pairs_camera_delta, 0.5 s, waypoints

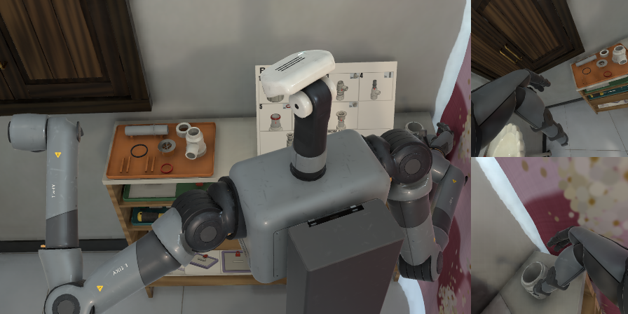R 600 -77 1714, -23 -32 92, 96 -26 15, 83, tips 17 -3 124, 28 96 125, 6 97 125, -13 40 67. L -420 -1 1307, 6 65 75, 33 70 -63, 96, tips 17 13 122, 29 -106 123, 6 -107 125, -18 -107 121. Base. Camera 1325, -6 -65 -75

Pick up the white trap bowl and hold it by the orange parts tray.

R: position x=-11 y=+4 z=+1 rotation rx=+0.0 ry=+0.0 rz=+0.0 thumb thumb_x=+0 thumb_y=+0 thumb_z=+0 index index_x=+0 index_y=+0 index_z=+0 middle middle_x=+0 middle_y=+0 middle_z=+0 ring ring_x=+0 ring_y=+1 ring_z=+0 | L: position x=+0 y=+0 z=+0 | base forward=+0 left=+0 turn_left=+0.0
